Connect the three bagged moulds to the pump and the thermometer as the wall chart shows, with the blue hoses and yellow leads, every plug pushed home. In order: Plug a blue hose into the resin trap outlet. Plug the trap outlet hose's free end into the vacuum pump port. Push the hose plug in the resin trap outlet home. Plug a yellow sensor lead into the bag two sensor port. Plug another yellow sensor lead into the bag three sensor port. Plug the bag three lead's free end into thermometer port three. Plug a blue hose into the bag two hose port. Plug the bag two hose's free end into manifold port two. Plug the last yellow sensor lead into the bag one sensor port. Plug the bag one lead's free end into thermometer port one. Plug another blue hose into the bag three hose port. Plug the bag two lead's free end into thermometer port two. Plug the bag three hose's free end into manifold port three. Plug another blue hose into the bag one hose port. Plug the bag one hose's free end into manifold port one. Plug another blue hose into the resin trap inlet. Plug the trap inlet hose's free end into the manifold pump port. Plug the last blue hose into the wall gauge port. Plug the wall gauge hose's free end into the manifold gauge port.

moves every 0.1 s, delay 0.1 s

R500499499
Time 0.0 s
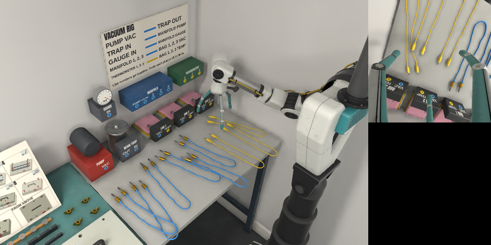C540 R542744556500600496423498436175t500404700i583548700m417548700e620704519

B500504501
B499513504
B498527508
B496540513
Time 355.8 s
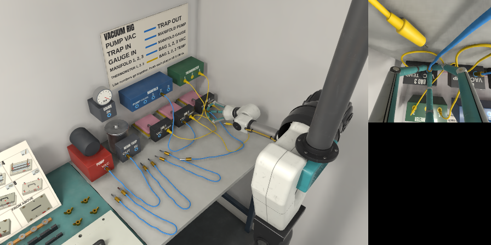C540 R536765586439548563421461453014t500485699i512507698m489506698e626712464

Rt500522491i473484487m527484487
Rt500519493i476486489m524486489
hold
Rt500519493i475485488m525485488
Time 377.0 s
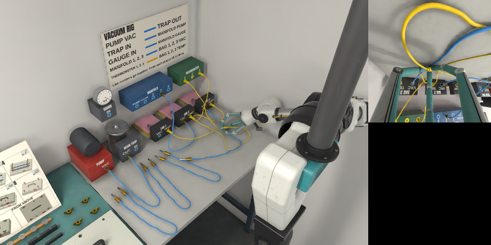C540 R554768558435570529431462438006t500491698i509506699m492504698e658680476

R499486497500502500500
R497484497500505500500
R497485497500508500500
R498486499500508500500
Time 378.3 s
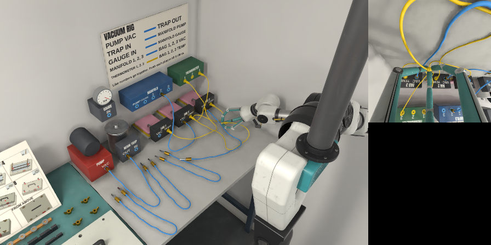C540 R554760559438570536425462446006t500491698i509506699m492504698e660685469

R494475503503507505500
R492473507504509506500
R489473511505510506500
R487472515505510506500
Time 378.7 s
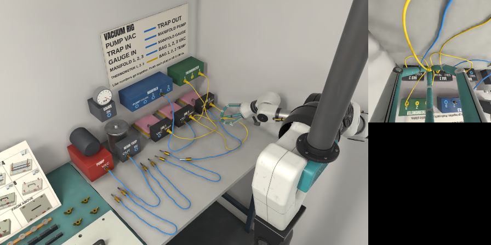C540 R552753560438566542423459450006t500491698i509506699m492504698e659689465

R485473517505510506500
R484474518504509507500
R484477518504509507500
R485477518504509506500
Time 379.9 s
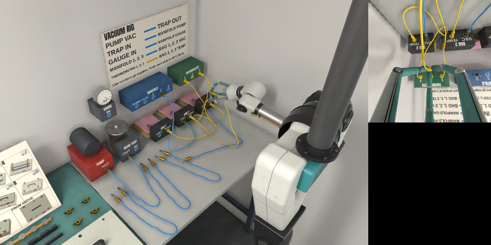C540 R537730581442548566420450466006t500491698i509506699m492504698e635709463

R482486523503506504500
R481488523503506504500
R480492522502505503500
R480495521502504502500
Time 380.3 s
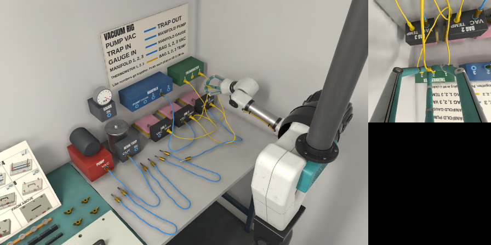C540 R532725590445544571420448470006t500491698i509506699m492504698e624712466

R479497521
R479498521501502501500
R480498520
R482499517
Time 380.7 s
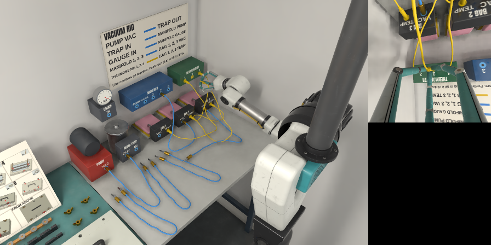C540 R525724597446542573420447472006t500491698i509506699m492504698e613712470

R485499513
R489499509
hold
R497499501
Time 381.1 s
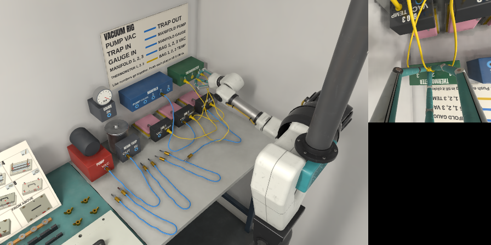C540 R520724603447541574420446473006t500491698i509506699m492504698e606710474

hold
hold
hold
R499497499
R498497500
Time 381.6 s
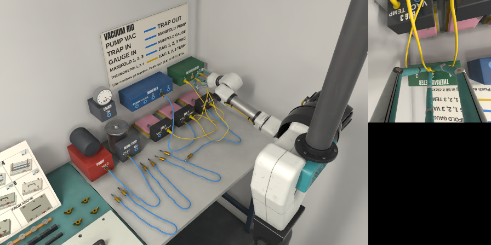C540 R519725604447541574420446472006t500491698i509506699m492504698e605710475

R497497501499499500500
R497497501
hold
hold
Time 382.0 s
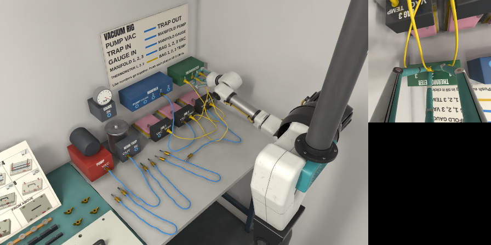C540 R518724604446542573420446472006t500491698i509506699m492504698e605709476

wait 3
R499499498
hold
hold
R499498498
hold
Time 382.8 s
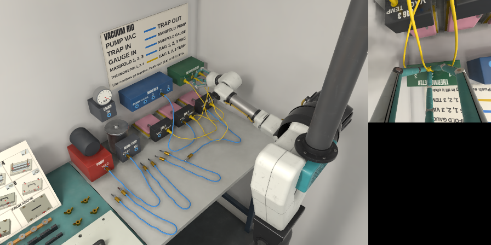C540 R517724604446542573420446472006t500491698i509506699m492504698e604709476

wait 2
R499498499
hold
R498498500
R498498501
R497498501
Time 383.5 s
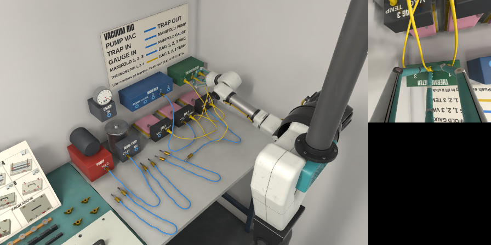C540 R517724605446542573420446472006t500491698i509506699m492504698e604709476

R497498501
R497498501
R497498501
R497498501
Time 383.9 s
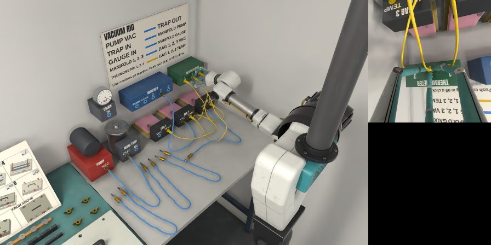C540 R516724606446542573420446472006t500491698i509505699m493504698e603708477

Rt500507498i490495496m507498498
hold
hold
hold
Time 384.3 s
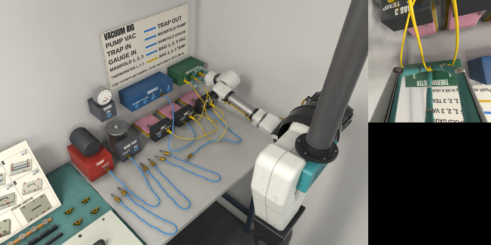C540 R516724606446542573420446472006t500491699i509505699m493504698e602708477

hold
Rt500503499i495497498m503499499
Rt500499500i500499500m500499500
Ri501500500m499501500
Rt500499500i501501500m499501500
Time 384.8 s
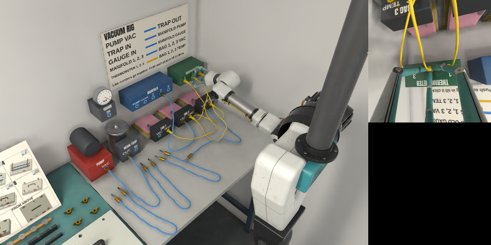C540 R516724606446542573420446472007t500490699i510505699m492503698e602708477

Rt500499500i501502500m498502500
Rt500498500i502502500m497502500
Rt500494500i504503500m495503501
Rm495503501
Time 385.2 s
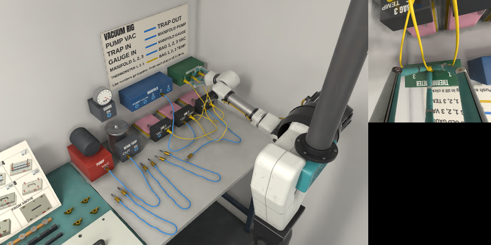C540 R516724606446542573420446472012t500488699i512507699m490505698e602708477

hold
Rt500499501m498502501
R500499498501498499500
R501499498502496499500t500499500
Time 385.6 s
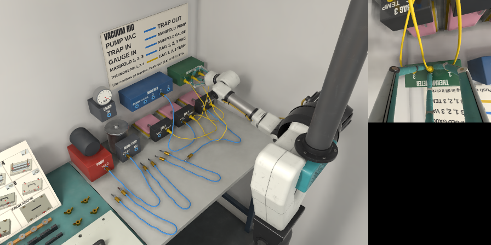C540 R516724606446542573420446472022t500482700i515509699m485509699e602708477

R503500497503494499500
R505500497504491498500i501500501
R506500496504489498500
R506500497505487498500
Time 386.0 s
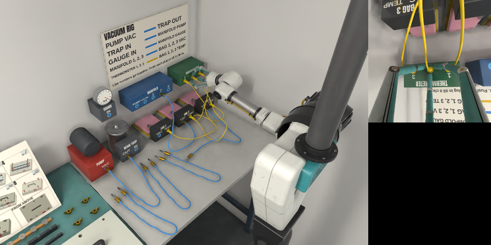C540 R516725606442541570422449465024t500481699i516509700m485509700e606706479

R506501496504488498500
R505501497503491498500
R503499497502494499500
hold
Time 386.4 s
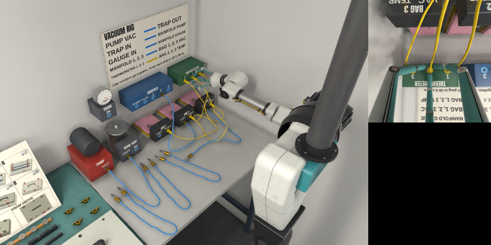C540 R518726605434539565426452453024t500481699i516509700m485509700e616701483

hold
hold
hold
R499498496t500501500i497498499m502498499
R499497495t500506498i491495497m508495497
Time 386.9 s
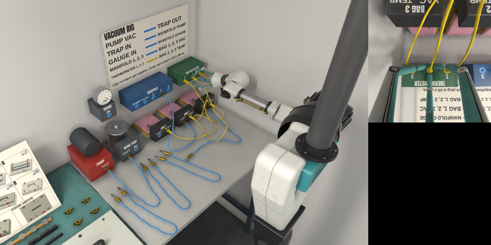C540 R518726605433539563427452452024t500481699i516509700m485509700e618699484

Rt500504500i495497500m504498500
R499497496t500503501i497499501m502499501
Rt500502501i503502501m497502501
Rt500504500
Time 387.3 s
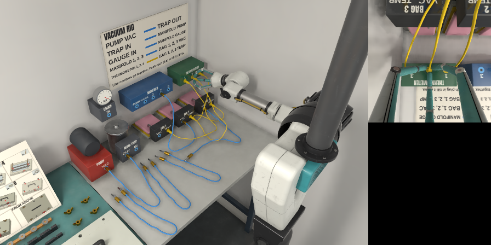C540 R518725604433539564427452452013t500486699i510506699m489506699e619699483

Rt500505500
Rt500504499i493496498m506496499
Rt500509496i485491495m514492495
Rt500514493i479488491m520488491
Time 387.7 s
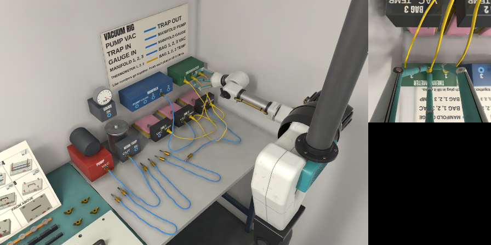C540 R518725604433539564426452452012t500490700i511507699m488507699e619699483

Rt500514494m519490492
hold
Ri482489492
hold
R500498498
R501497499
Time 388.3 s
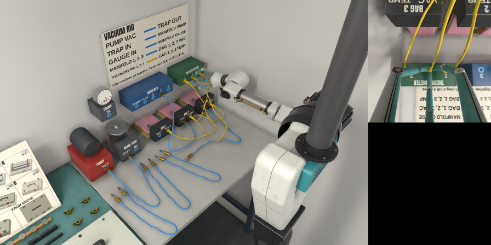C540 R518725604433539564427452452007t500491698i509505698m491505698e618699483

hold
R501497499
hold
hold
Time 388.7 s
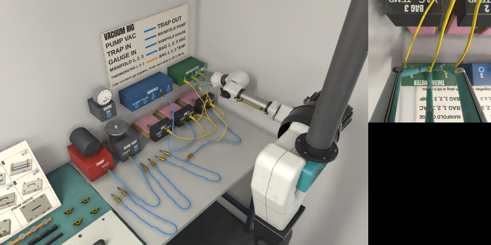C540 R518725604433539563427452452007t500491698i509505698m491505698e619699484

hold
Rt500512496i482488492m517490493
hold
R501498499
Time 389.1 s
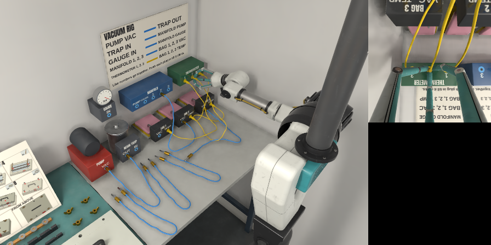C540 R518725604433539563427452452007t500490698i509505698m491505698e619699484

hold
hold
R500498498
hold
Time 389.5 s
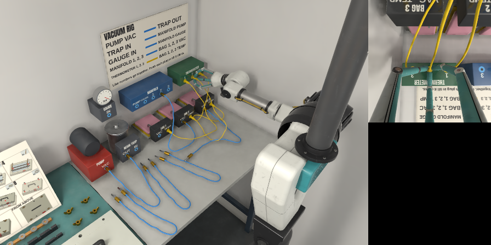C540 R518725604433539563427452452007t500490698i509504698m491505698e619699484

Rt500513495i481489491m516489493
R500498499t500519492i474485486m523485488
R499498500t500521491i472484485m525484487
R498498501i472483486
R497498502
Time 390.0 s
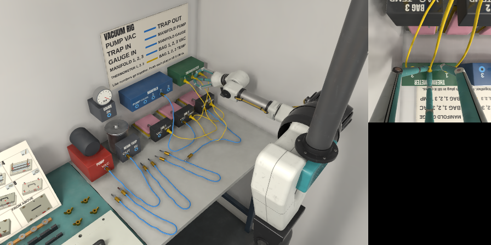C540 R518725605433539563427452452006t500491698i509504698m491504698e619699484

R496499503
R496499503
R496499504
R495499504
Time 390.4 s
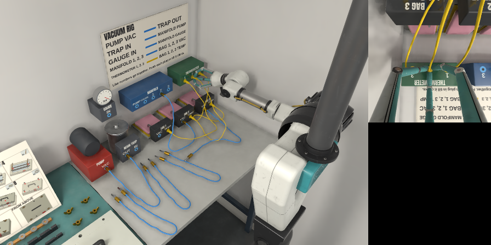C540 R518725605433539563427452452006t500490698i509504698m492504697e618698485

R494499505
R493499505
Rm522484489
Ri470485485
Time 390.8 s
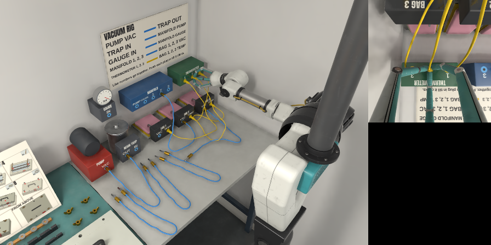C540 R517725606433539563427452452006t500490698i510503698m493504697e617698485

hold
hold
R497498501
R498498500
R499498499i470486485m522483489
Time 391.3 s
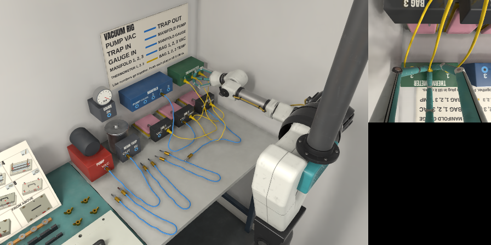C540 R517725606433539563427452452006t500490698i510503698m492504697e616698486

R500498497
R501498497
R502498496e501501498
hold
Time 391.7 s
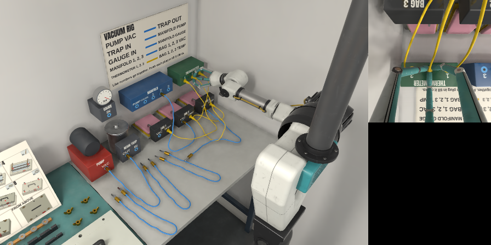C540 R517725606433539563427452452006t500490698i509504698m492504697e617698485

hold
hold
hold
R501498498t501515495i477487489m518486492
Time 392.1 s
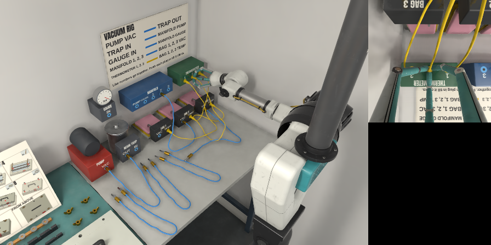C540 R517725606433539563427452452006t500490698i508504698m491504698e617699484

R500498499t500510497i484491493m512490495
Rt500503499i495497498m504497498
Rt500500499i500501500m500501500
Rt500499500i501501500m499501500
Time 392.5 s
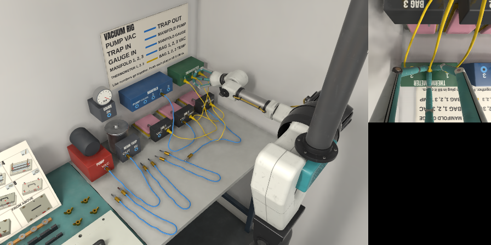C540 R517725606433539563427452452008t500489698i509504698m490504698e617699485

Rt500499500i501501500m499500500
Rt500498500i501501500m498500500
Rt500496500i504502500m496502500
Rt500495500i505503500m495503500
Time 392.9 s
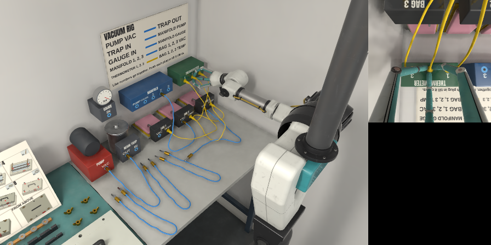C540 R517725606433539563427452452013t500487698i512506699m488505698e617698485

Rt500495501m496503501
Ri502501501m498502501
Ri501501501m499502501
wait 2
R504489493t500499500
